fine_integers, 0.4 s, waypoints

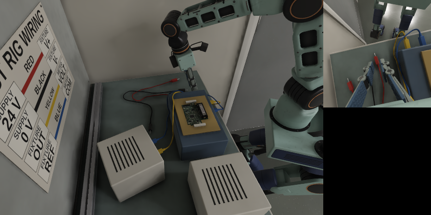R 438 -2 913, -27 -15 -95, -49 87 1, 22. Base. Camera 344 666 1447, 24 -66 -71, -95 -30 -4
43771,-182,91259,7204,-27425,1041,2213,0,0,0

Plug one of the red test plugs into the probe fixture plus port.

43297,-859,87522,8054,-27201,1215,2213,3,-1,-1
